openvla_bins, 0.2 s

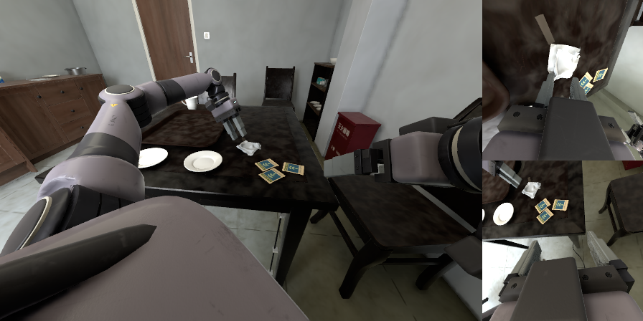R 200 17 277, -11 15 98, 99 8 9, 94. L -9 -98 621, 46 85 28, 77 -21 -61, 34. Camera 1080, 0 -84 -55

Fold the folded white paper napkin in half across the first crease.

128 128 128 128 128 128 254 127 137 133 129 128 129 93
